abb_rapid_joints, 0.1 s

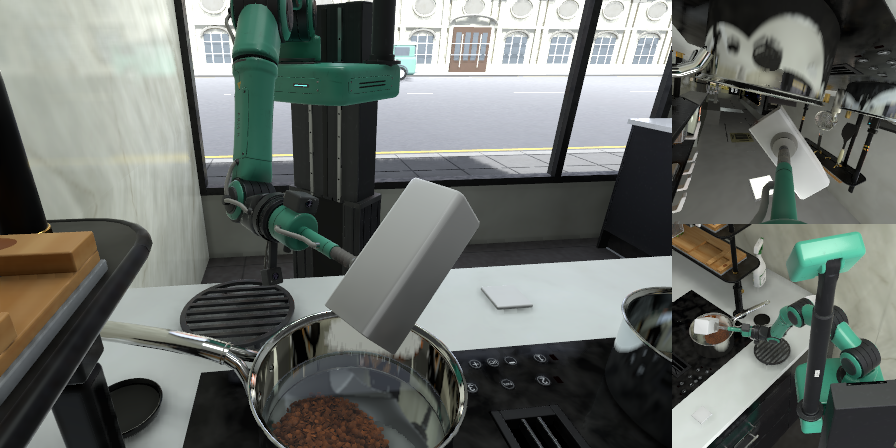R joints -34 72 31 53 -44 -72 -1, 505 518 183, 25 97 0, -92 24 -30, 0. Torso joints 933. Camera 818 715 400, -72 -56 -40, -61 79 1
MoveAbsJ [-34.5,71.7,30.7,53.3,-43.8,-71.8,-0.9], vmax, fine, tool0;
g_MoveTo 0.0;
Set_torso [932.5];

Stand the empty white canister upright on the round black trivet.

MoveAbsJ [-34.5,70.9,31.4,53.4,-43.8,-71.7,-6.2], vmax, fine, tool0;
